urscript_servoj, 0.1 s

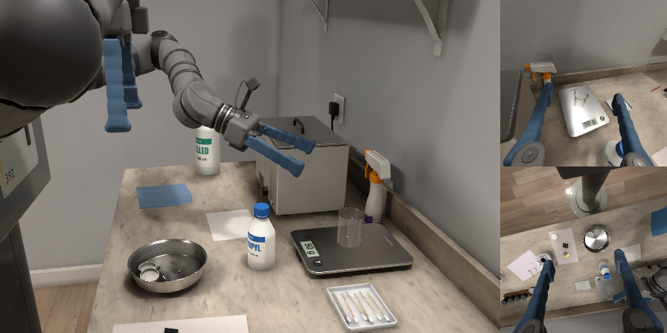R joints 119 36 -72 118 -102 136 -139, 319 -118 346, 0 0 -100, 0 100 0, 124. L joints 103 39 -109 121 38 -64 -70, 638 47 203, 86 -36 -37, -39 -92 0, 123. Camera 433 -803 511, 10 93 -36, 99 -11 0
servoj([2.0831, 0.6236, -1.2503, 2.0614, -1.7759, 2.3801, -2.4195]) # right
rq_move(0) # right
servoj([1.8033, 0.6803, -1.9036, 2.1121, 0.6581, -1.1148, -1.2298]) # left
rq_move(2) # left

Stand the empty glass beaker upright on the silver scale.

halt
